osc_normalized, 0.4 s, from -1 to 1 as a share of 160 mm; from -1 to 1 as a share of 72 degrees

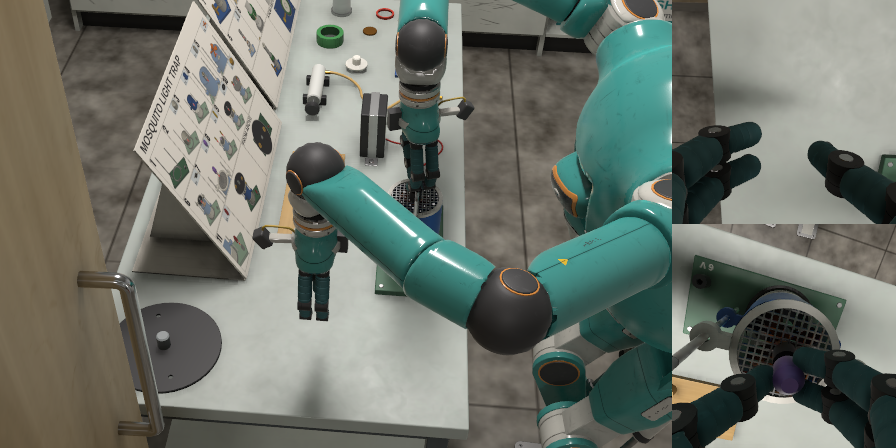R 403 23 182, -3 4 -100, -32 95 5, 9, tips 0 -13 145, 12 14 146, -12 12 146. L 534 260 153, 0 0 -100, -1 -100 0, 29, tips 0 24 146, 12 -22 147, -12 -22 146. Base. Camera 443 1130 1140, 5 -72 -69, -100 -8 1

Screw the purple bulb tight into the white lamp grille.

[-0.004, 0.000, -0.001, 0.004, 0.003, -0.677, 1.00, 0.000, 0.000, 0.000, 0.000, 0.000, 0.000, 0.000, 0.000, 0.000, 0.000, 0.000, 0.000, 0.000, 0.000, 0.000, 0.54, 0.000, 0.000, 0.000, 0.000, 0.000, 0.000, 0.000, 0.000, 0.000, 0.000, 0.000, 0.000]
